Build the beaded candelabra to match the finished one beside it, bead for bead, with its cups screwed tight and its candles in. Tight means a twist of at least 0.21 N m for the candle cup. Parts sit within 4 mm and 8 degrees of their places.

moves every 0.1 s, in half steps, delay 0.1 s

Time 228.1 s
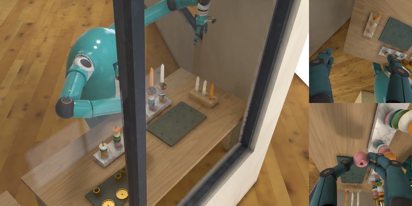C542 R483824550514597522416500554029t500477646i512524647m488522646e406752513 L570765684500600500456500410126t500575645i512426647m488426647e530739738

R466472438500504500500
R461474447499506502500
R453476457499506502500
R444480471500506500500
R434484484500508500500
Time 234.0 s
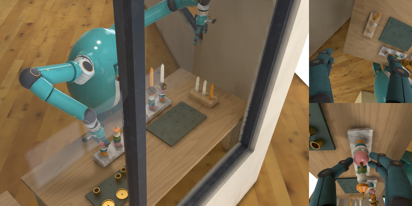C542 R438831533517597519426500568039t500472646i512529647m488527646e370728532 L570765684500600500456500410126t500575645i512426647m488426647e531740738

Rm500509500
hold
hold
hold
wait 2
R498492499
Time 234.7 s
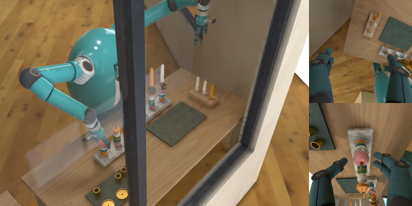C542 R438831533517597519426500568063t500459646i512539647m488539647e370728532 L570765684500600500456500410126t500575645i512426647m488426647e531740738

R498484499
R500474500
R502464501
R503456497500502500500
R504456493500506500500
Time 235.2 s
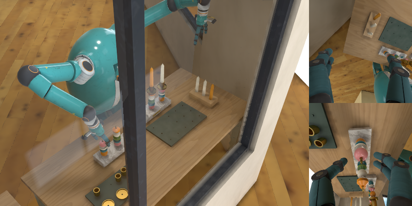C542 R438825533517597519427500568063t500459646i512539647m488539647e368726535 L570765684500600500456500410126t500575645i512426647m488426647e531740738

R513464487499512502500
R518476483501518504500
R527490475501526504500
R532500468500530506500
R534502467500532506500
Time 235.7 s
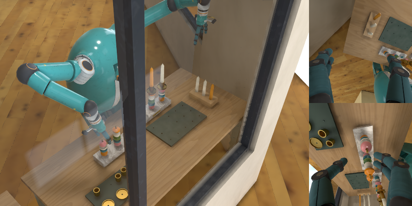C542 R442817529517597516437498578063t500459646i512539647m488539647e368725536 L570765684500600500456500410126t500575645i512426647m488426647e531740738

R536500468500534506500
R539500467498534506500
R539500467498534506500
R537500466500534506500
R534502467500534506500
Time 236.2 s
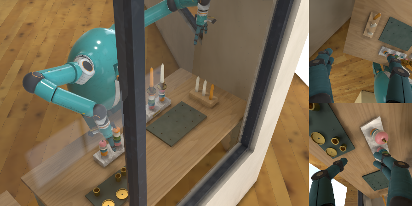C542 R452817520516598510465496593063t500459646i512539647m488539647e375731527 L570765684500600500456500410126t500575645i512426647m488426647e531740738

R534502467498532506500
R534502467498532506500
R534504467500534506500
R534510467500534506500
R534516467498532506500
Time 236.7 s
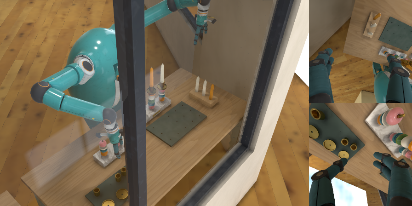C542 R461818510512599506496494600063t500459646i512539647m488539647e384739520 L570765684500600500456500410126t500575645i512426647m488426647e531740738

R534522467497532508500
R532526467498534506500
R530532466498534506500
R530536466500532506500
R530538466500532506500
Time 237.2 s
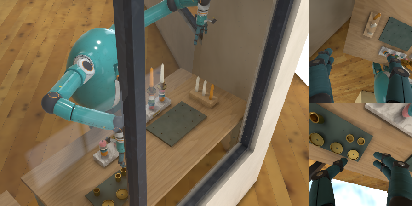C542 R470824501507600502529496596063t500459646i512539647m488539647e395749515 L570765684500600500456500410126t500575645i512426647m488426647e531740738

R530536468498532506500e547528491
R531536470498532506500
R527536475498528506500
R519542481499522504500
R511542485497514501500
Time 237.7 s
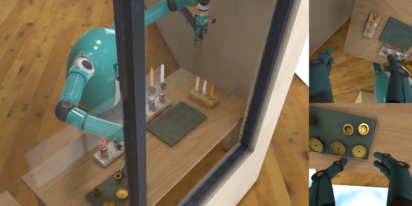C542 R478835492501600501556498583063t500459646i512539647m488539647e408758512 L570765684500600500456500410126t500575645i512426647m488426647e531740738

R505544491499506502500
R502542494500502500500
R499538497
R500526500
R499516502
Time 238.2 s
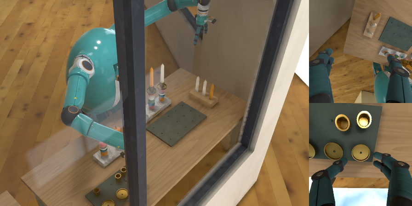C542 R480846490500600500561499579063t500459646i512539647m488539647e412765512 L570765684500600500456500410126t500575645i512426647m488426647e531740738

R499508502
hold
hold
R501504498
R501508498
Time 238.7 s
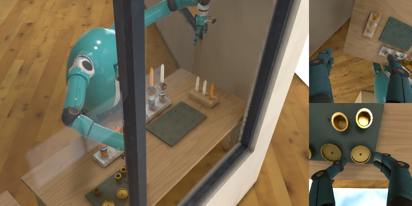C542 R480848490501600500561499579063t500459646i512539647m488539647e413766512 L570765684500600500456500410126t500575645i512426647m488426647e531740738

R500514500
R499520502
R497526501499500502500
R497524501
R499518502
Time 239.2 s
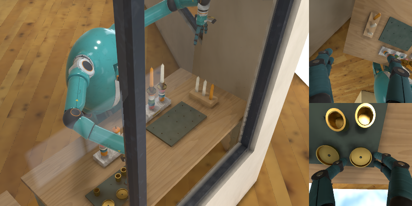C542 R480854490500600500561500579063t500459646i512539647m488539647e414768512 L570765684500600500456500410126t500575645i512426647m488426647e531740738

R499512502
R500506500
R500502500
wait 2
Rt500504500i500496500m500496500
Rt500505500i500495500m500495500
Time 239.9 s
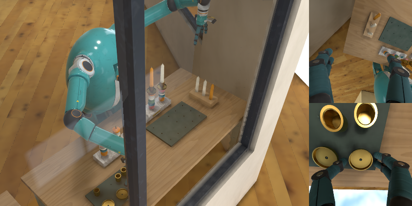C542 R480856490500600500561500579063t500459646i512539647m488539647e414769512 L570765684500600500456500410126t500575645i512426647m488426647e531740738

Rt500505500m500495500
Rt500505500i500495500m500495500
Rt500505500i500494500m500495500
Rt500501500m500495500
Rt500502499i500498499m500499499
Rt500506499i500496499m500497500
Rt500511498i500495498m500495499
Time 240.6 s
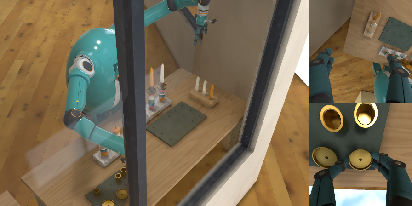C542 R480856490500600500561500579052t500464646i512533647m488533647e414769512 L570765684500600500456500410126t500575645i512426647m488426647e531740738

Ri500494499m500494499
Rt500510498i500492499m500493499
hold
hold
R500498500
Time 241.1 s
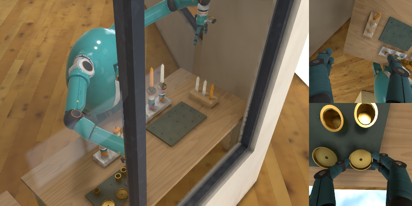C542 R480856490500600500561500579050t500466645i512533647m488533647e414769512 L570765684500600500456500410126t500575645i512426647m488426647e531740738

R500494500
R500486500
R499480502
R499472502
R500464500
